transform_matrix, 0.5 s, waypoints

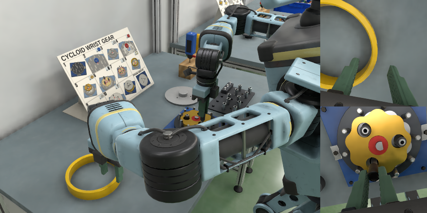R 357 39 100, 0 0 -100, 0 -100 0, 17. L 458 431 67, 0 0 -100, -100 0 0, 47. Base. Camera 12 855 688, 46 -70 -54, -84 -54 0
right matrix: 1.000 -0.001 0.001 0.357 -0.001 -1.000 -0.001 0.039 0.001 0.001 -1.000 0.100; gripper: 0.017
left matrix: -0.002 -1.000 0.004 0.458 -1.000 0.002 -0.001 0.431 0.001 -0.004 -1.000 0.067; gripper: 0.047
base: 0.000 0.000 0.000

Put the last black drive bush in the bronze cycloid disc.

right matrix: 1.000 0.000 0.000 0.357 0.000 -1.000 0.000 0.037 0.000 0.000 -1.000 0.096; gripper: 0.000
